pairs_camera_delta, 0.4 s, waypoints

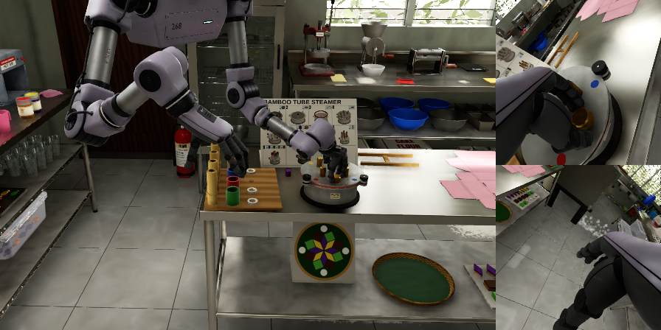R -68 1 918, 0 90 43, 99 5 -10, 96, tips 15 -12 123, 26 105 124, 5 106 125, -16 106 122, -40 102 103. L 311 41 1525, 0 90 43, -64 33 -69, 41, tips 14 -19 124, 23 -74 126, 5 -74 125, -11 -40 65, -27 -38 58. Base. Camera 806, 0 -90 -43

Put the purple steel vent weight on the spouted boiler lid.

R: position x=+0 y=+0 z=+0 thumb thumb_x=+0 thumb_y=+0 thumb_z=+0 index index_x=+0 index_y=+0 index_z=+0 ring ring_x=+0 ring_y=+0 ring_z=+0 | L: position x=+0 y=-7 z=-3 rotation rx=+0.0 ry=+1.6 rz=+0.7 thumb thumb_x=+0 thumb_y=+0 thumb_z=+0 index index_x=+0 index_y=+0 index_z=+0 middle middle_x=+0 middle_y=-1 middle_z=+0 ring ring_x=+0 ring_y=+0 ring_z=+0 little little_x=+0 little_y=+0 little_z=+2 | base forward=+0 left=+0 turn_left=+0.0
